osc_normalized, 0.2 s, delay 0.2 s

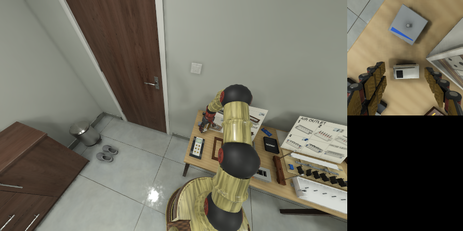R 609 -177 824, 0 0 -100, 29 -96 0, 67. Base. Camera 56 180 1742, 63 -7 -77, -12 -99 0

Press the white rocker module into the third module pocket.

[0.000, 0.000, 0.000, 0.000, 0.000, 0.000, 0.38, 0.000, 0.000, 0.000]
